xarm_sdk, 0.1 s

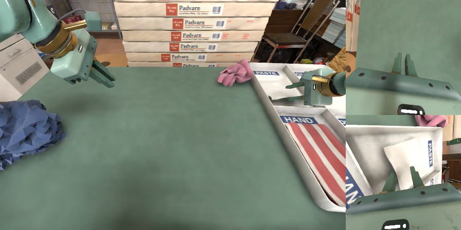R 652 -456 858, 66 9 -75, 75 -5 66, 36. L 551 176 983, 32 -34 -88, -94 0 -34, 10. Base. Head 0 48. Camera 221 0 1208, 67 0 -74, 0 -100 0
right.set_servo_cartesian([652.1, -456.0, 858.5, 138.6, -5.8, 91.3])
right.set_gripper_position(280)
left.set_servo_cartesian([551.3, 175.7, 983.1, -159.0, -18.6, -96.9])
left.set_gripper_position(81)
base.move(0.0, 0.0, 0.0)
head.move(0.1, 47.9)

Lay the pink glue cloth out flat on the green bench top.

right.set_servo_cartesian([641.4, -455.1, 861.4, 138.6, -5.7, 91.4])
right.set_gripper_position(296)
left.set_servo_cartesian([551.2, 175.7, 983.2, -159.0, -18.6, -96.9])
head.move(0.0, 47.9)
